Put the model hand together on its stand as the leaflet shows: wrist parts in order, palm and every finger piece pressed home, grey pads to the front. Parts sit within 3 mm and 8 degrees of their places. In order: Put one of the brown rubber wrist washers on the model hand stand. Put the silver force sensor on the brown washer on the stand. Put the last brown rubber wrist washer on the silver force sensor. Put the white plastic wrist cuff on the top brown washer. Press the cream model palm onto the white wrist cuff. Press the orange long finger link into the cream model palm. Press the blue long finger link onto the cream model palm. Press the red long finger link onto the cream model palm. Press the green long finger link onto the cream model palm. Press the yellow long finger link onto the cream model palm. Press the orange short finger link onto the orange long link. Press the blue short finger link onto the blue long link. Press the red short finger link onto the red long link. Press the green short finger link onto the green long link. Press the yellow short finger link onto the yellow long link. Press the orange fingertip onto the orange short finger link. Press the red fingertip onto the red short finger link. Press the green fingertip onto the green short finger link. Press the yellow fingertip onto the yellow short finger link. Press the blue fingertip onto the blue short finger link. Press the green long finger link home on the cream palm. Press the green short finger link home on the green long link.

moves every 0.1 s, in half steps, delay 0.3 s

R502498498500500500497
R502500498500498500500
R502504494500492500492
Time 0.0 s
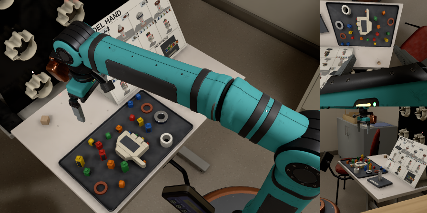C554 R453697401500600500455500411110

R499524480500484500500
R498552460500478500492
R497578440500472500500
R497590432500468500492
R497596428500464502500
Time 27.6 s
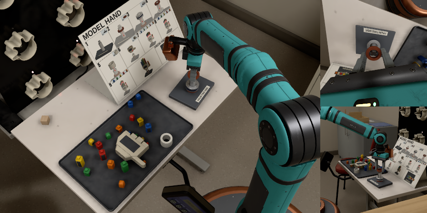C554 R532744467500600500479500402043

R502508496500534500500
R502506496500540500500
R502504496500540500500
R500504498500536500500
R500504498500530500500
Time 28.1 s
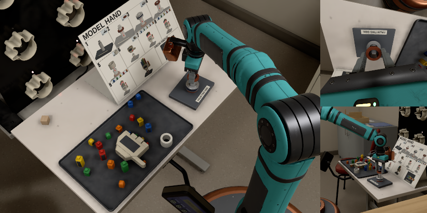C554 R531746466500600500464500407043

R500502498502520500500
hold
hold
R502498498500500500500
hold
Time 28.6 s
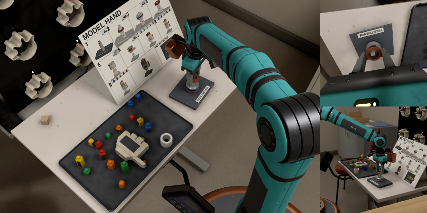C554 R531748466500600500443500418043

R500500498
R500510498
R500524498
R502534498
R502534498
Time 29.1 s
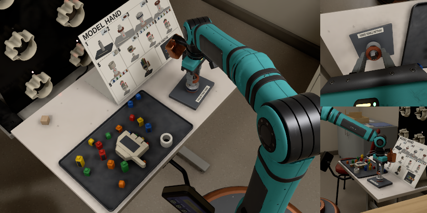C554 R531748466500600500443500418043

R502526498
R500514498
R500506498
hold
hold
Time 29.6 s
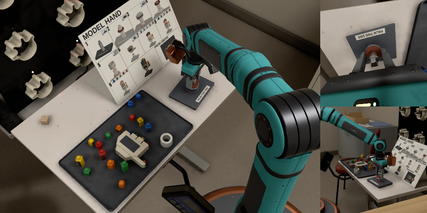C554 R532755466500600500443500418043

R500500498500500500514
R500500498500500500513
hold
hold
hold
hold
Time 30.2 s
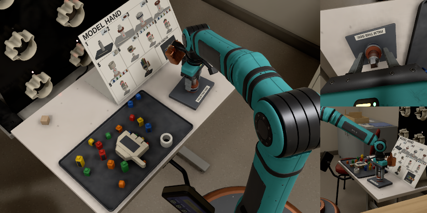C554 R531756466500600500443500418056

R502482498
R502462498
R500428494
R497404486500498500500
R482408457500494500500
R467434425500492500500
R454474400500492500500
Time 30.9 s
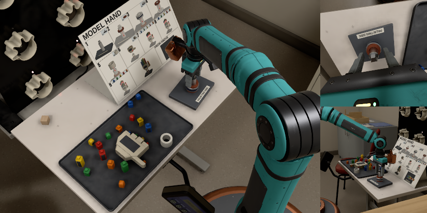C554 R531748466500600500443500418056

R449504388500492500500
R449524382
R449530380500494500500
R449532380500494502500
R447532380500492502503
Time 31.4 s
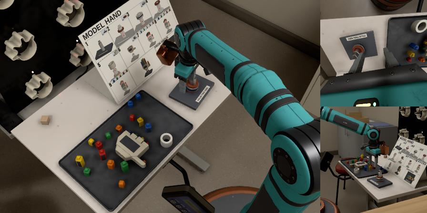C554 R522740446501600500448500415056

R447534380
R449538384498494502496
R456546398498494502500
R462552418498494500500
R476546447
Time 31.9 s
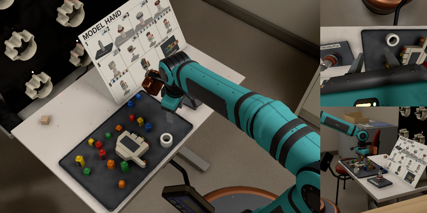C554 R511746422500600501452501413059

R489536472
R498520492500498502500
hold
hold
hold
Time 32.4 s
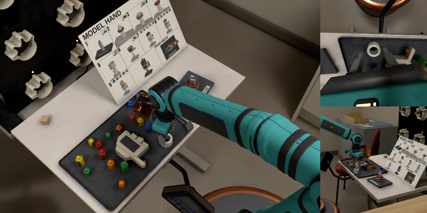C554 R505756409501600500454501411055

hold
hold
hold
R502500500
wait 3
R500510500
R500520500
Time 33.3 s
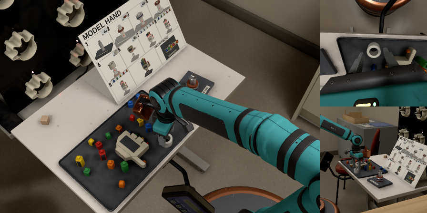C554 R505757409500600500455500411055

R500526500
R502524500
R502518498
R502512498
hold
hold
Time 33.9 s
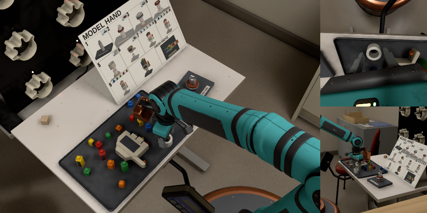C554 R505761409500600500455500411055

hold
R500498500500500500478
hold
hold
hold
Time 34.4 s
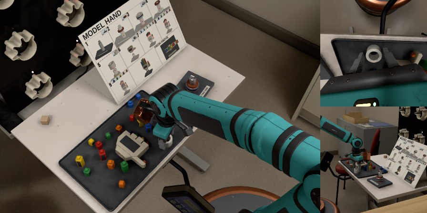C554 R505763409500600500455500411055

R502490498
R502474500
R509454516
R522436545
R535432577
R546436598
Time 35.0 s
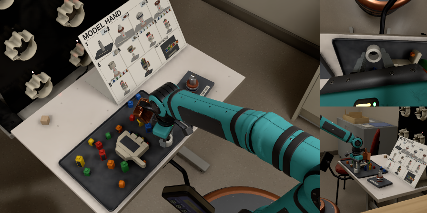C554 R505761409500600500455500411041

R553444610
R555446614
R555448614
R555450614
R555450616
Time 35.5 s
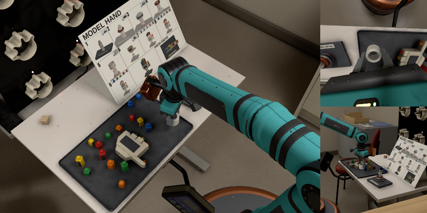C554 R512748425499600500455500411041

R555450616
R551458612
R549472604
R538494582
R524512547
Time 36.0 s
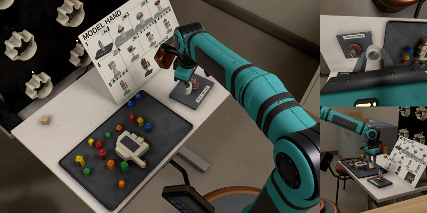C554 R524737451499600500455500411041

R509518518
R502516502
R500510500
R502508498
R502504498
